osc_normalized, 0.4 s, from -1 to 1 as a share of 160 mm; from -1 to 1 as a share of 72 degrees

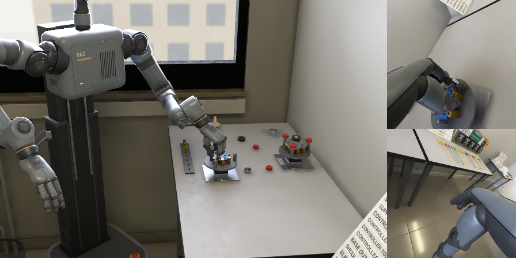R 442 -406 158, 0 0 -100, 100 0 0, 96, tips 17 -13 122, 29 106 123, 6 107 125, -18 107 121. L 522 261 90, 4 8 -100, -97 -22 -6, 2, tips 17 -32 123, 24 -57 125, 6 -44 69, -13 -41 61. Base. Camera 1541 -895 883, -64 65 -40, 71 71 1

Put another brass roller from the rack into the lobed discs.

[0.000, 0.000, 0.000, 0.000, 0.000, 0.000, -1.00, 0.000, 0.000, 0.000, 0.000, 0.000, 0.000, 0.000, 0.000, 0.000, 0.000, 0.000, 0.000, -0.001, 0.005, 0.034, 0.000, 0.000, 0.000, 0.88, -0.008, 0.038, 0.006, 0.003, -0.031, 0.007, 0.000, 0.000, 0.000, 0.000, 0.000, 0.000, 0.000, 0.000, 0.000]
